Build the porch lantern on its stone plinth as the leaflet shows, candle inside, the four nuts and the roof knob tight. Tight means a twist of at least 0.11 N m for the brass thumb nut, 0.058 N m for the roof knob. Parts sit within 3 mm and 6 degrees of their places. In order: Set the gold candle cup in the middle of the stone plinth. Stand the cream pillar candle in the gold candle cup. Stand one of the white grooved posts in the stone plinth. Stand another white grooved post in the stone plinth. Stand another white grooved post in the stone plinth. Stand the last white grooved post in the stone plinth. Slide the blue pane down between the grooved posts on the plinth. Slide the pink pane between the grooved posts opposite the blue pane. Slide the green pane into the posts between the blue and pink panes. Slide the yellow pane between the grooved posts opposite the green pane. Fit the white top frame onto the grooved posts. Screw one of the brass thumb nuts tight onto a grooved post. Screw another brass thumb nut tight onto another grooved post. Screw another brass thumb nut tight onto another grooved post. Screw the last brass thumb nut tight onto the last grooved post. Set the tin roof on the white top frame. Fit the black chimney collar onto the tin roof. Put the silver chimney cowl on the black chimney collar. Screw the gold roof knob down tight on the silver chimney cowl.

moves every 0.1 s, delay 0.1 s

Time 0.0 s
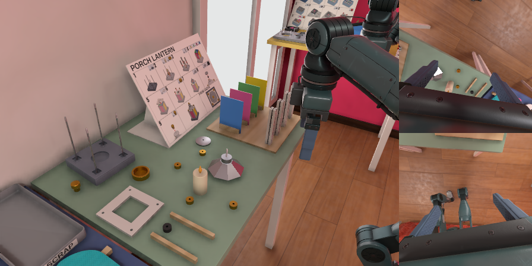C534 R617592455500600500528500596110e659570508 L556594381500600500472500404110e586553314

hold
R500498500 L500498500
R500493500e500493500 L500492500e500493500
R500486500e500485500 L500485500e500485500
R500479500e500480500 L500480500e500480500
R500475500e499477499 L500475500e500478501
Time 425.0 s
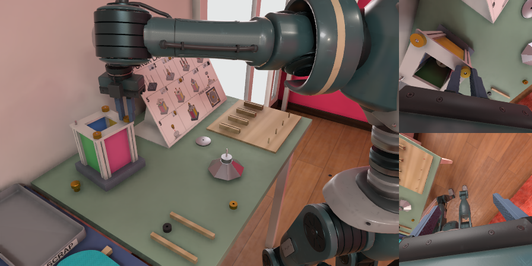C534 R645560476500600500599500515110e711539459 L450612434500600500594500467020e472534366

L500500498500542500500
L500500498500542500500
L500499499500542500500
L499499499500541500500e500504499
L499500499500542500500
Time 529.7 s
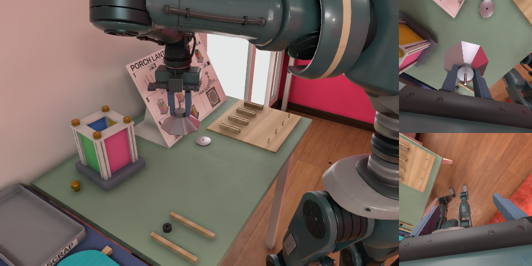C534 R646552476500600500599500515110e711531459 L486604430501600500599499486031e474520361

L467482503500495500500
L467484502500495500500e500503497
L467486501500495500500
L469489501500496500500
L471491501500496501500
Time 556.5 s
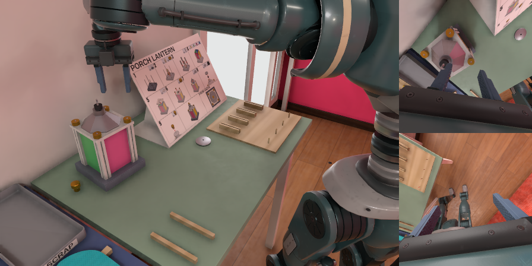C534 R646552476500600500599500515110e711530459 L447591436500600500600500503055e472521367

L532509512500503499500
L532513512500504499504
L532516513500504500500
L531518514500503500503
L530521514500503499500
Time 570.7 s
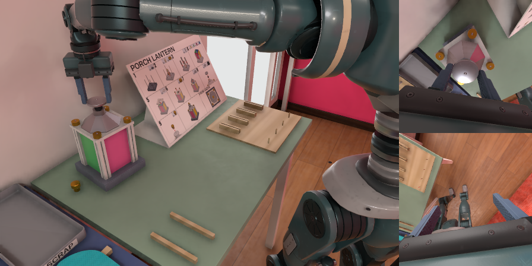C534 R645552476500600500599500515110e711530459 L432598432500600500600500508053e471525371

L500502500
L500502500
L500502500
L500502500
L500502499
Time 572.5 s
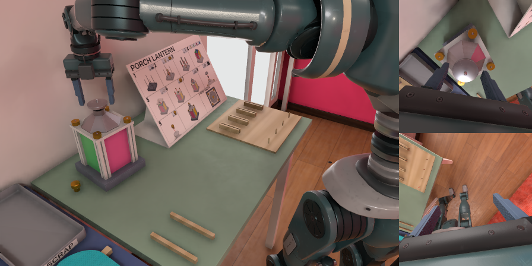C534 R645552476500600500599500515110e711530459 L431597432500600500600500508068e471525371

L499483499
hold
L500499500
hold
hold
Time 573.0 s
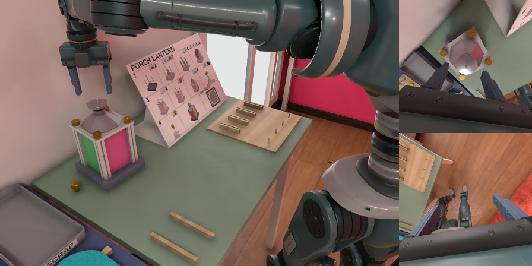C534 R645552476500600500599500515110e711530459 L431590432500600500600500508068e472523370

L499500498500496500500
L497500496500491500503
L494500493500487500500
L493500491500485500495e500501497
L494500491500484500500e501500496
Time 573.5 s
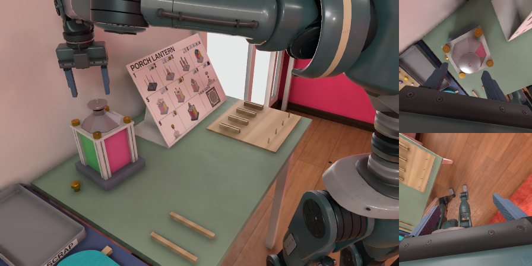C534 R646552476500600500599500515110e711530459 L429591430500600500597500523071e472522369

L495501492500483500494
L494500491500483500500
L493500491500483500500
L493501491500483500500
L493501491500483500497
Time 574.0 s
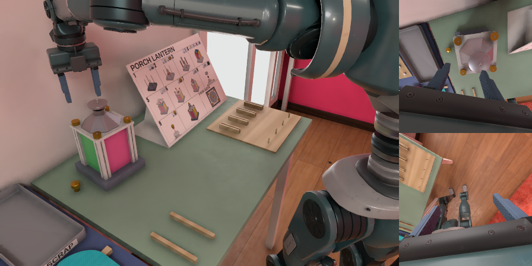C534 R646552476500600500599500515110e711530459 L426591425500600500585500553063e472521368

L494500491500484500500
L494499492500484500500
L494499493500483500500
L494500493500483500500
L494501493500484500500
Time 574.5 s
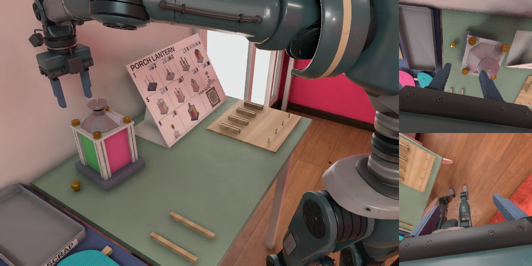C534 R646552476500600500599500515110e711530459 L422591420500600500563500578060e473520367

L495501492500484500496
L495500492500483500500
L494500493500483500495
L495500494500484500500
L495501494500484500500
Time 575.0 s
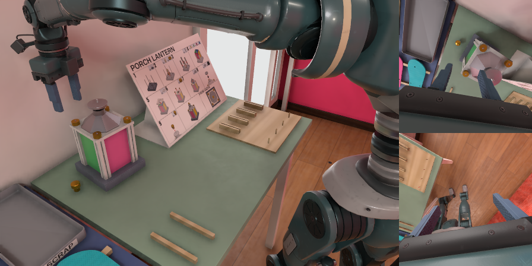C534 R646552476500600500599500515110e711530459 L419591416500600500535500594054e473519367

L494501494500482500500
L495502494500482500500
L495503493500482500500
L494504493500482500496
L494504493500481500500
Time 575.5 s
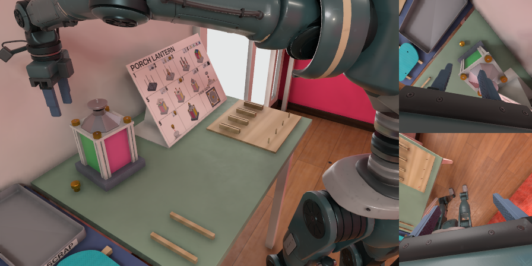C534 R646552476500600500599500515110e711530459 L416592413500600501501499600054e473518367

L494504493499481500500
L495505494500481500500
L495507495500482500500
L494507494500482500500
L495508494500483500497
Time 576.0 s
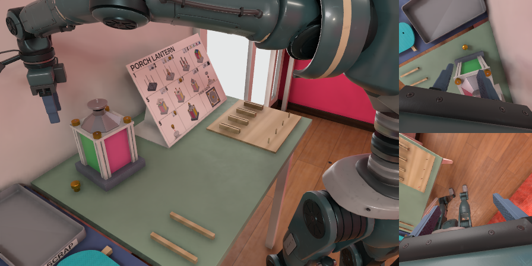C534 R646552476500600500599500515110e711530459 L413595409500600500466500594050e473519368

L496509495500483500507
L496510496500484500500
L497510496500486500500
L498511497500486500500
L499513499500487500500
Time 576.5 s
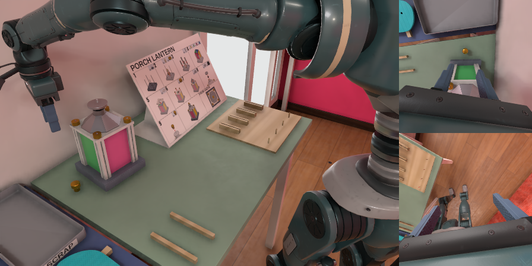C534 R645552476500600500599500515110e711530459 L411600407500600500439500579047e472522369

L499516500500489500500
L499525500500490500503
L500534500500491500500
L501537501500494500500
L502536503500497500496
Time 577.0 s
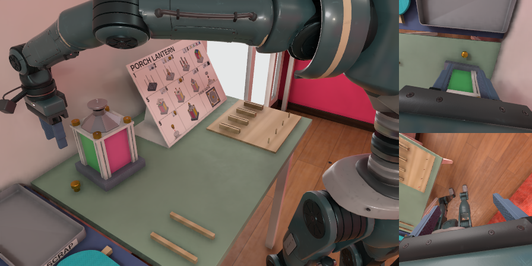C534 R646552476500600500599500515110e711530459 L410614407500600501424500565050e471528372

L502534502
L501530500
L501523500
L501515500
L500507500
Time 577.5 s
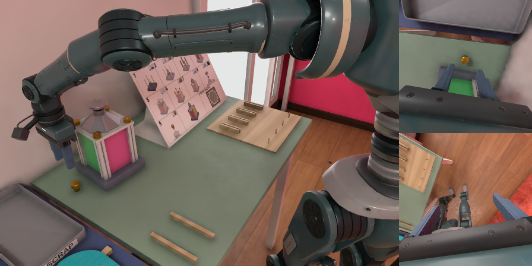C534 R645552476500600500599500515110e711530459 L411630407501600501423500564046e470539376

L500502500
hold
hold
R500502500 L500502500
R500509500e500509500 L500509500e500508500
R500518500e500517500 L500517500e500516500
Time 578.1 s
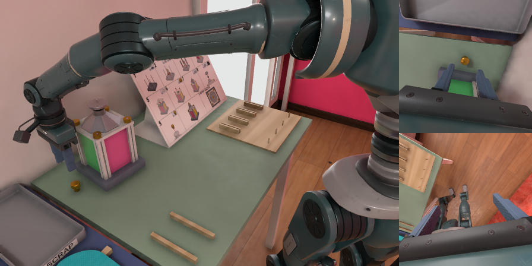C534 R645552476500600500599500515110e711531459 L411632407500600501423500564046e470541377

R500522500e500521500 L500522500e500521500
R500520500e500521500 L500521500e500520500
R500516500e499518500 L500516500e500517499
R500508500e500510500 L500508500
Re500502500 Le500502499
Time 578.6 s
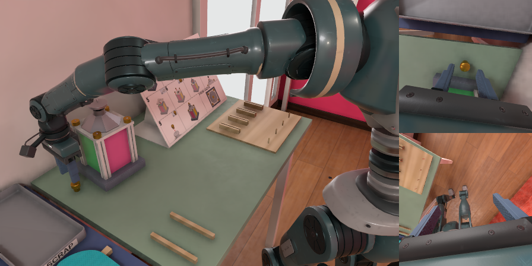C534 R645563476500600500599500515110e711541459 L411642407500600501423500564046e470551377

R500500500
L500500500
hold
L500501500499500500503
L500504501
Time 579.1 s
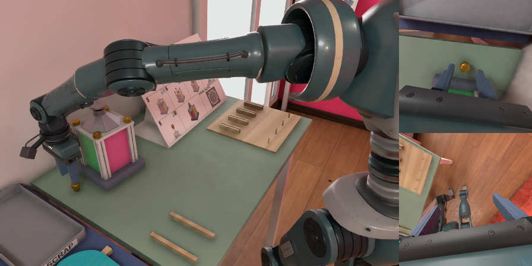C534 R646563476500600500599500515110e711542459 L411642407500600501423500564046e470551377

L502509503500500500493
L502514504
L502517503500500500490
L501517502
L500515501
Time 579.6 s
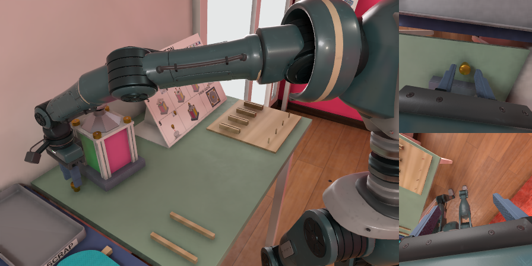C534 R646563476500600500599500515110e711542459 L412648409501600500423500564039e470556379

L500511500
L500507500
hold
L500501500500500500503
L500500500500500500479
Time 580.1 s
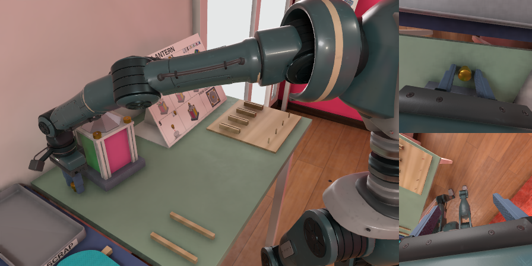C534 R646563476500600500599500515110e711542459 L412653409500600500423500564039e471560381

hold
hold
hold
hold
hold
L500495499
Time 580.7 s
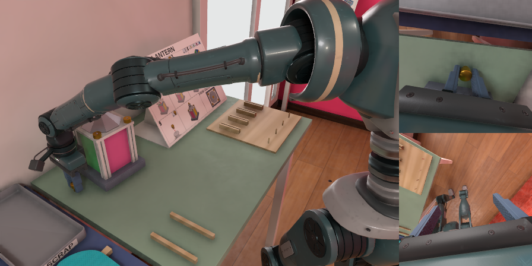C534 R646563476500600500599500515110e711542459 L412653409500600500423500564025e471560381

L499489499
L499482498
L499475499
L498468498
L498463499
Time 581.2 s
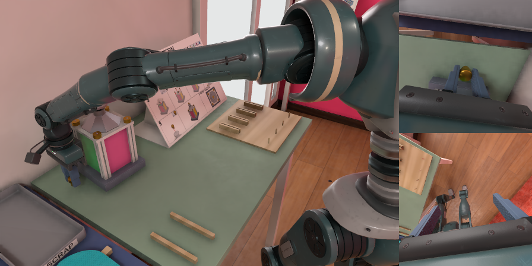C534 R645563476500600500599500515110e711542459 L412646408500600500423500564025e470554378

L499459499
L499457499
L500458499
L500458500500499500500
L502459502500497500500
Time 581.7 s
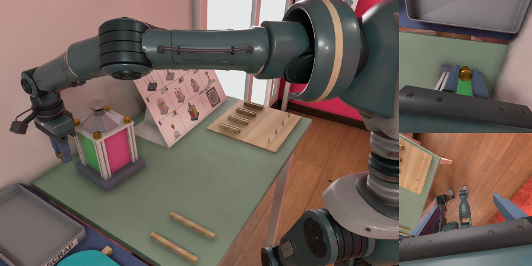C534 R645563476500600500599500515110e711542459 L411623408500600500423500564025e471540371

L504460503500496500500e505477493
L504463504500494500500
L505466507500492500500
L509467512501488500500
L513468516500484500500
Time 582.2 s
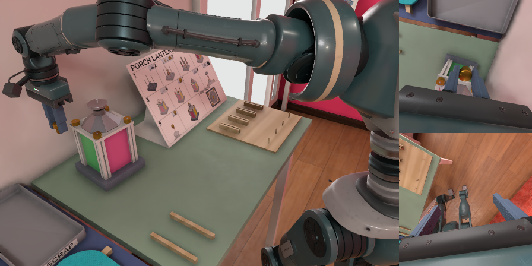C534 R646563476500600500599500515110e711541459 L413602410499600500417500556025e473529368

L515475518500483499500
L516484520500483499500
L518491523500483500500
L520494525500484500500
L520495525501485500500
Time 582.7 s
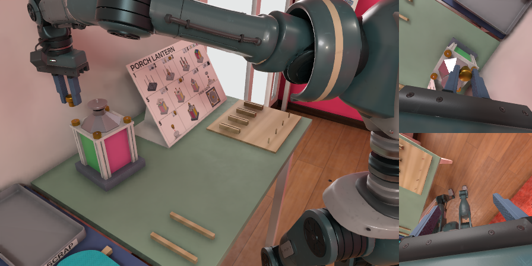C534 R645563476500600500599500515110e711541459 L422590420500600500404500527025e475523368

L518497523501486500500
L515500519500490499500e498504504
L511502513500494499500e497506503
L505504508500497500500
L503504504
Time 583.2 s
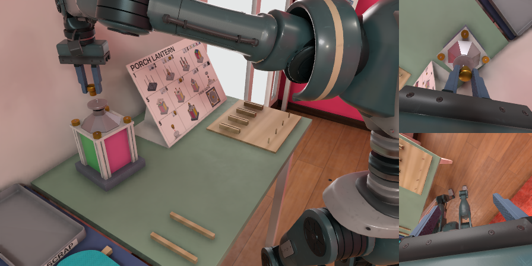C534 R645563476500600500599500515110e711541459 L430589431500600500400500505025e474523371

hold
L500500500501500500500
hold
L500500500500500500500
hold
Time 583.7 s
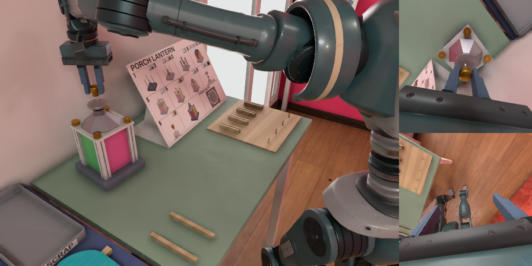C534 R646563476500600500599500515110e711541459 L431590432500600500400500504025e474524371

L500502499
L500504499
L500505500
L500505499
L500504499
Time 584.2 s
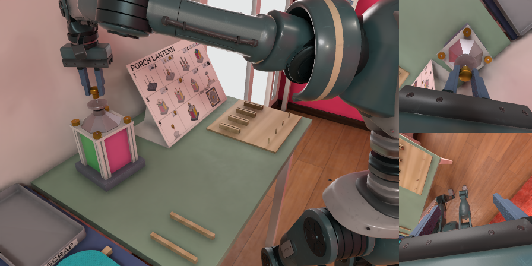C534 R646563476500600500599500515110e711541459 L431592432500600500400500504025e474524371

hold
hold
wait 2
L500500501
hold
L500501500
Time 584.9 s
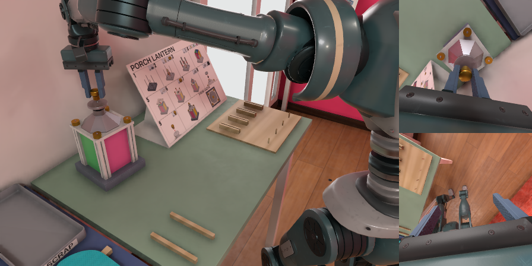C534 R646563476500600500599500515110e711541459 L431593432500600500400500504025e473524371

L500502500
L500503500
hold
L500501501
hold
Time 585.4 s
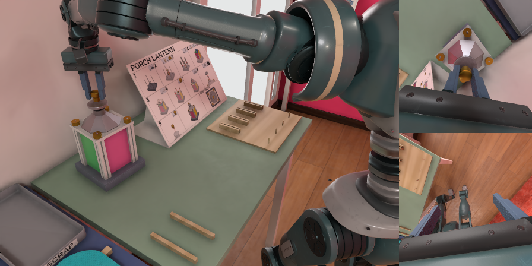C534 R645563476500600500599500515110e711541459 L431594432500600500400500504025e473525371

hold
hold
L500500500
L501501500
hold
L500502500
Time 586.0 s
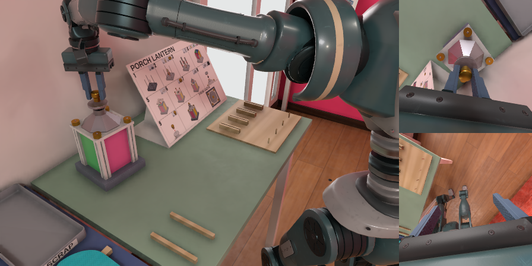C534 R646563476500600500599500515110e711541459 L431594432500600500400500504025e473525371

hold
hold
L500502500500512500500
L500501500500524500500
L500502500500528500500
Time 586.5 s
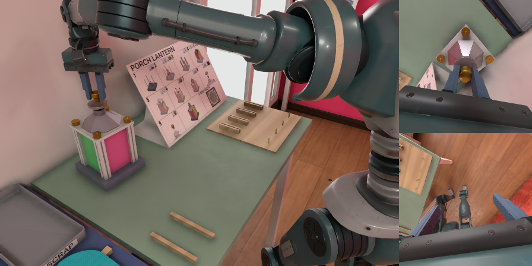C534 R646563476500600500599500515110e711541459 L431594432500600500401500517025e473525371

L500502500500528500500
L500502500500528500500
L500502500500529500500
L500502499500529500500
L500502499500528500500
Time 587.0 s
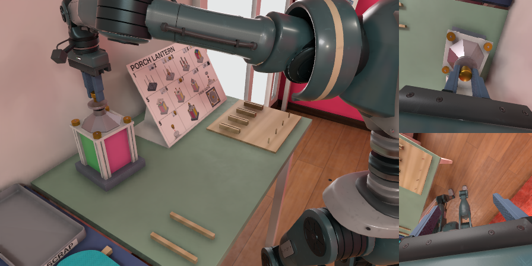C534 R646563476500600500599500515110e711541459 L431594432500600500424500565025e473527371

L500502499500525500500
L500502499500524500500
L501502500500529500500
L501502500500537500500
L500502500500541500500
